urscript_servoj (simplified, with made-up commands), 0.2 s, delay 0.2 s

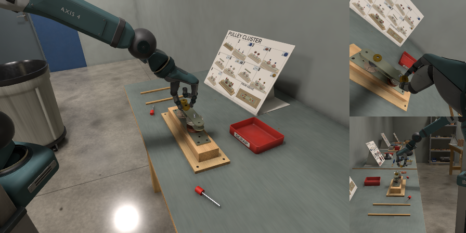R joints 64 12 110 21 0, 308 -483 165, 0 0 -100, 43 -90 0, 10, tips 15 29 125, 16 64 125, 7 45 62. Torso joints 580. Base. Camera -323 -593 505, 84 20 -51, 19 -98 -7
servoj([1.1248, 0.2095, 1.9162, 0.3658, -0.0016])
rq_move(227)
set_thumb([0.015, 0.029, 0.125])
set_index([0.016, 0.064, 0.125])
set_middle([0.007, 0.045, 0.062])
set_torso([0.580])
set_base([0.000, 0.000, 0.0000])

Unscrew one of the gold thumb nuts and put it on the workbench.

servoj([1.1435, 0.1034, 2.1526, 0.2399, 0.0012])
rq_move(255)
set_thumb([0.017, 0.042, 0.121])
set_index([0.017, 0.051, 0.122])
